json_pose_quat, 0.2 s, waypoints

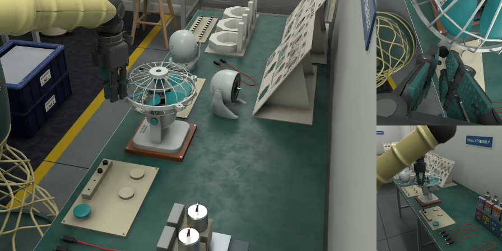R 557 -16 210, 0 0 -100, 79 -61 0, 13. Base. Camera 913 -1041 844, -13 81 -57, 99 15 -1
{"arm": {"position": [0.557, -0.016, 0.210], "rotation": [0.001, -0.898, -0.439, 0.000], "gripper": 0.013}, "base": [0.000, 0.000, 0.000]}

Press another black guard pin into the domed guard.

{"arm": {"position": [0.557, -0.015, 0.206], "rotation": [-0.001, -0.899, -0.438, 0.000], "gripper": 0.006}, "base": [0.000, 0.000, 0.001]}
